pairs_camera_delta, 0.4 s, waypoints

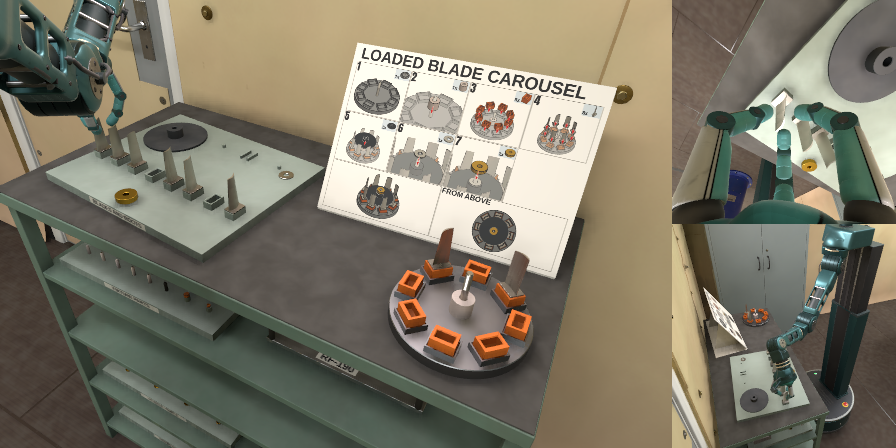R -467 -200 967, -4 81 59, 95 22 -23, 30, tips 0 -24 153, 20 12 152, -20 11 152. Base. Camera 523, 4 -80 -59

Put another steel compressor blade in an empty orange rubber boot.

position x=+0 y=+0 z=+0 grip=-12 thumb thumb_x=+0 thumb_y=+8 thumb_z=+0 index index_x=-5 index_y=-3 index_z=+0 middle middle_x=+5 middle_y=-4 middle_z=+0 | base forward=+0 left=+0 turn_left=+0.0
